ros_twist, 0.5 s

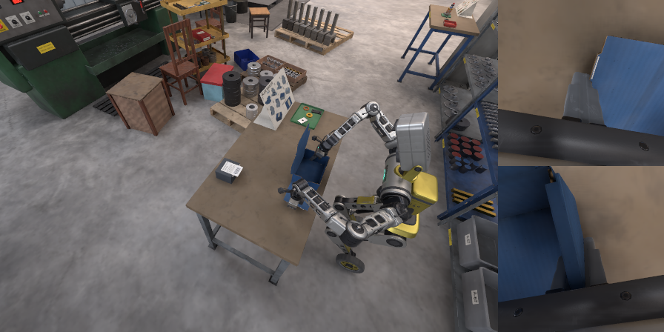R 495 -72 19, 33 5 -94, 1 -100 -5, 9. L 487 333 35, 1 0 -100, 1 -100 0, 0. Base. Camera 469 917 1081, 27 -54 -79, -88 -47 2

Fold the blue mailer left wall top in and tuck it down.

right_twist: {linear: {x: 0.001, y: 0.001, z: -0.006}, angular: {x: -0.08, y: 0.01, z: 0.00}}
right_gripper: {position: 0.000}
left_twist: {linear: {x: 0.009, y: -0.077, z: 0.150}, angular: {x: 0.00, y: -0.20, z: 0.00}}
left_gripper: {position: 0.026}
cmd_vel: {linear: {x: 0.000, y: 0.000}, angular: {z: 0.000}}
